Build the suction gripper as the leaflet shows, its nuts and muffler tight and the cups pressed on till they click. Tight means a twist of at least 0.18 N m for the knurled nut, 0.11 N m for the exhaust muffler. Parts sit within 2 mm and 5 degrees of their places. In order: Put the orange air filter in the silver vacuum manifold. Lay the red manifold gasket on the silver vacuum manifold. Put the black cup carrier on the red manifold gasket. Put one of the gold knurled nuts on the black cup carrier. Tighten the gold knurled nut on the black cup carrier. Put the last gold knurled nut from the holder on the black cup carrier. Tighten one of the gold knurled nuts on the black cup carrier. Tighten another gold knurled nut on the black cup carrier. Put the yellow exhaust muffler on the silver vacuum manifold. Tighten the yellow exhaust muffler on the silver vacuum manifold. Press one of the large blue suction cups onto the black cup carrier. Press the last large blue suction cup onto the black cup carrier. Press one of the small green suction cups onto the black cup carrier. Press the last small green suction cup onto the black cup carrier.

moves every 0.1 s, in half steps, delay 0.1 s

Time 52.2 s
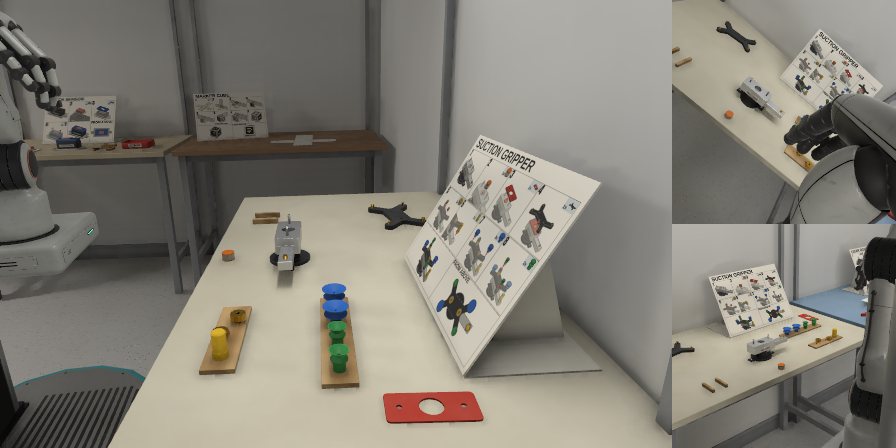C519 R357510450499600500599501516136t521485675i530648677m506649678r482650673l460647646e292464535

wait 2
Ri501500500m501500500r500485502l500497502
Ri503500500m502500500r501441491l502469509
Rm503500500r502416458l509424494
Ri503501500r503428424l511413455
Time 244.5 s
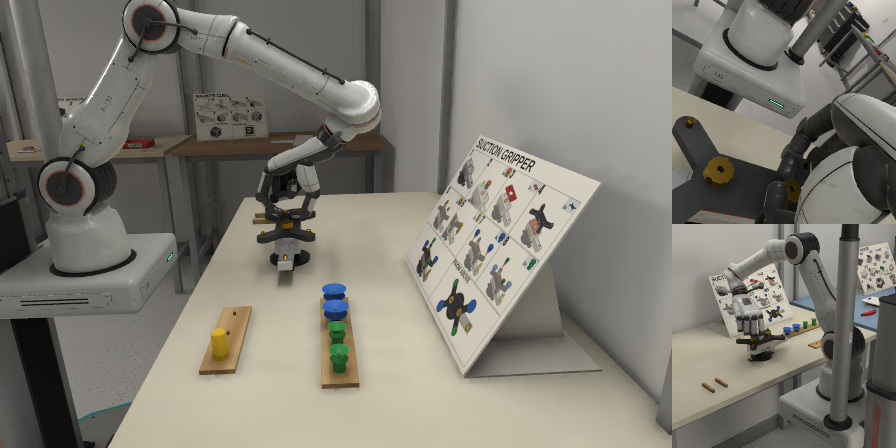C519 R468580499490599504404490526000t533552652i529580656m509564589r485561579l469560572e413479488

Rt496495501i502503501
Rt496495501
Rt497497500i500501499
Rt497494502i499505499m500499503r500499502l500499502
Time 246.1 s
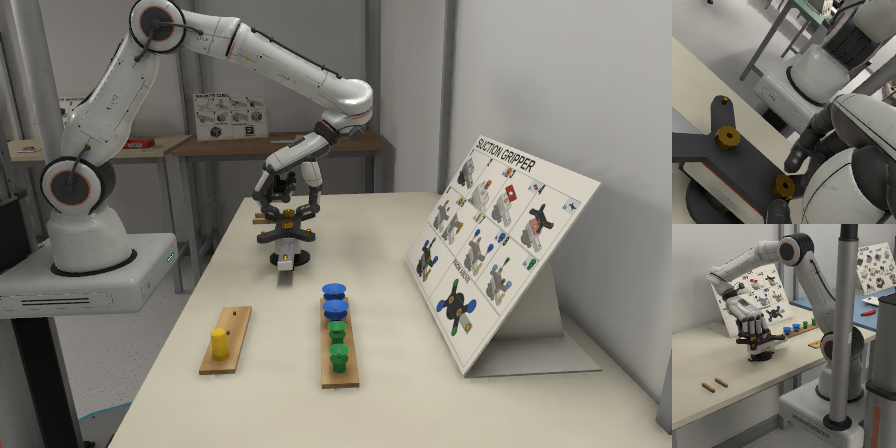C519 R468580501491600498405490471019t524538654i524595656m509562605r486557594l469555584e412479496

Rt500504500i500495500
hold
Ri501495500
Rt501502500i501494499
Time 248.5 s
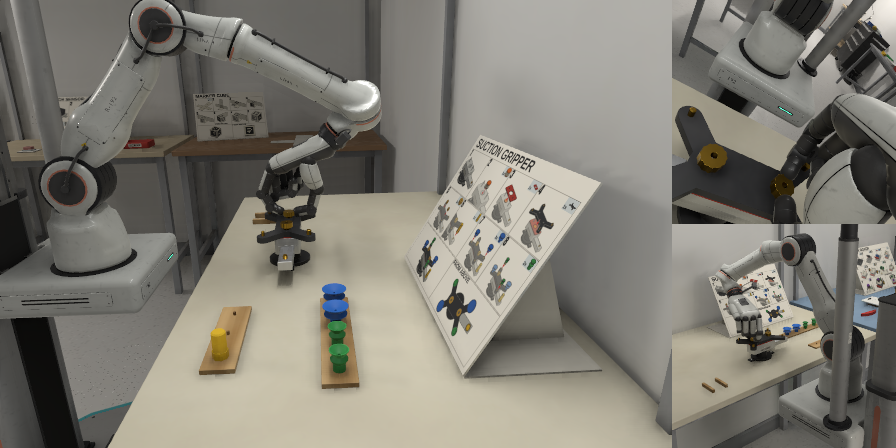C519 R468580502489599501402489516007t519546654i525584656m509563589r486559580l469559572e414480491

R499498496502516499500
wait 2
Rt506514494i503486493r500501499
Rt502505498i501495498
Rt500499500i500501500r500499500
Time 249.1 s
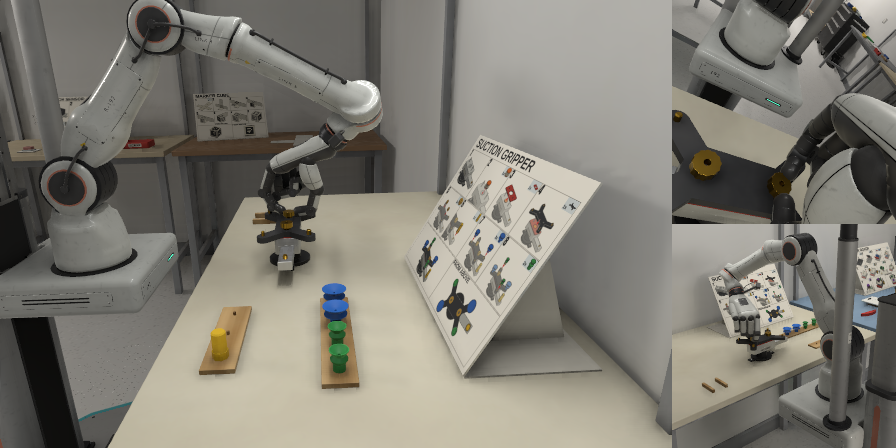C519 R468580503490599503404489525006t521546654i525584656m509564589r486560580l469560572e414480489

Rt500499500r500499500
R499498491t501499500i500501500
Rt501498499i500501499
Rt501494501i499506499m500499503r500500502l500499502
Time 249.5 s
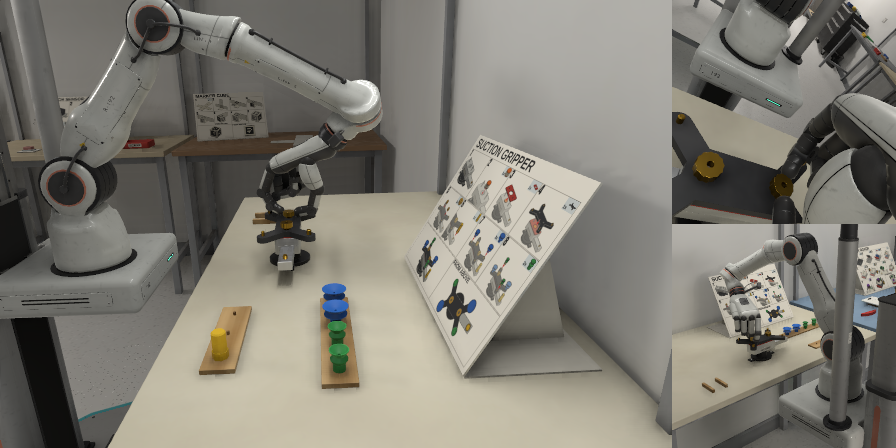C519 R468580502490599503404489526010t520544654i525587657m509564589r486560580l469560572e414480489

Rt502491500i499509498m500499508r500499505
Rt503494501i499509499m500499508l500498506
Rt503499500i500504500m500500509r500497509l502497508
Ri500500501m500499508r500499504l502497505
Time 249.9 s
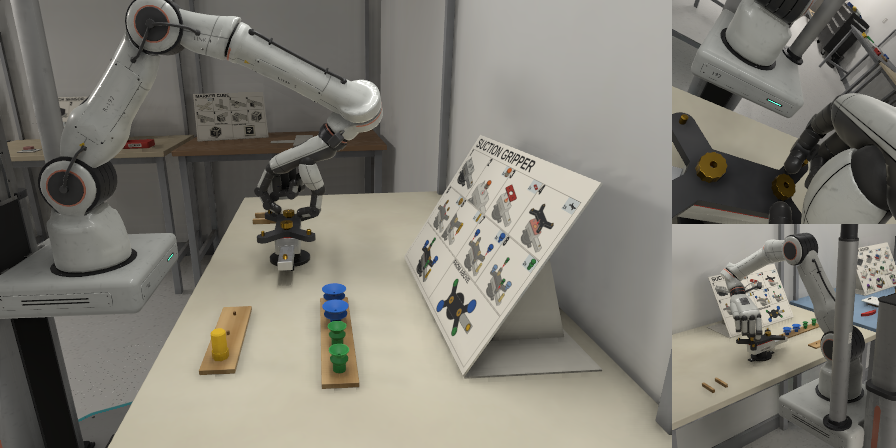C519 R469580501490599503404489525022t522536654i524595655m509563596r486559584l468558575e414480489

R497494499i500498501m500499507r500499507l501499506
R497490499t500501500r500500505l501499504
R497482499m500500502r500500503l500500503
R497472499r500500502l501500501
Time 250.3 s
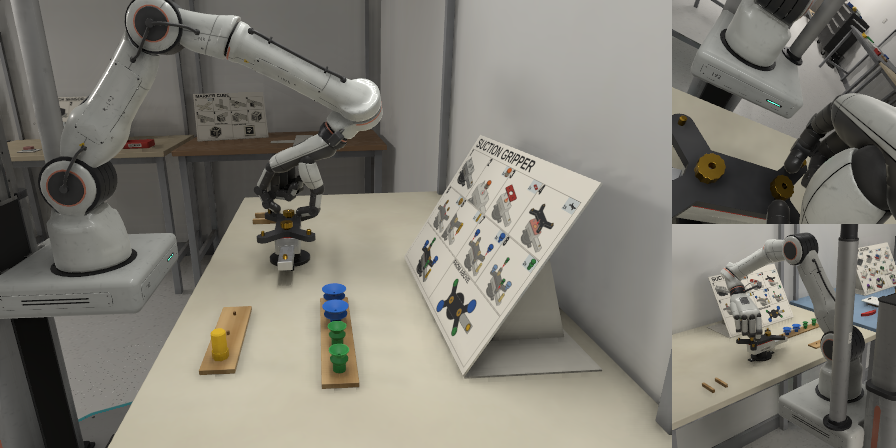C519 R468579501490599503404489525019t524538655i524595657m509562604r486557592l469556583e414479489

R497448499
R499434498
R500452500
R500484500
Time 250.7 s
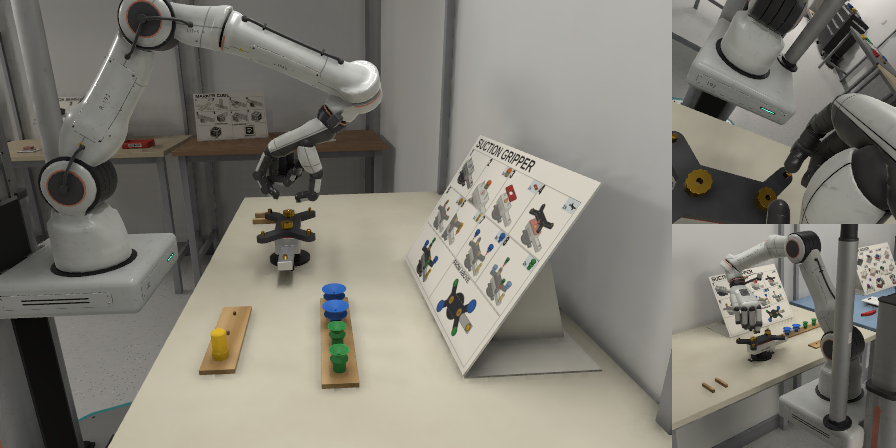C519 R468568501490599503404490525019t524538655i524595657m509562605r486557594l470556584e410477489

hold
hold
hold
hold
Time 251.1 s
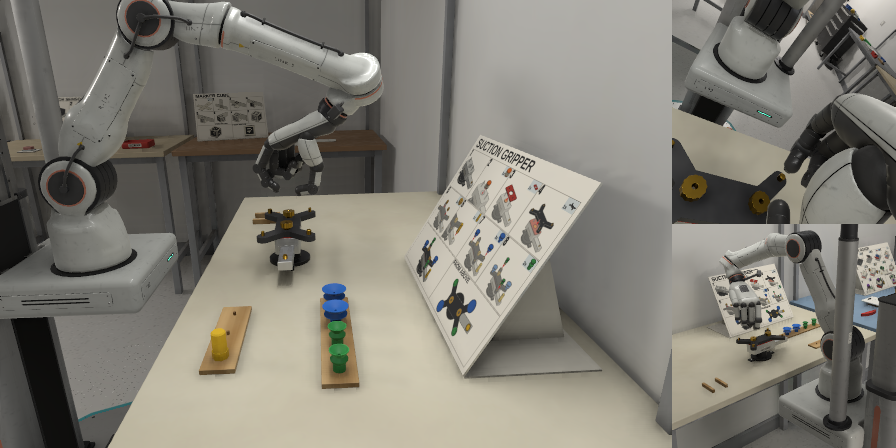C519 R469567502490599503404489525019t524538655i524595657m509562605r486557594l470556584e410477489

Rt500499502i500502503m500500502
Rt500492510i499513513m499501516
Rt500472521i500530521m498513545
Rt501461520i504545516m498553565
Rt499459511i509537507m498582554
Rt498473501i506517501m502572527
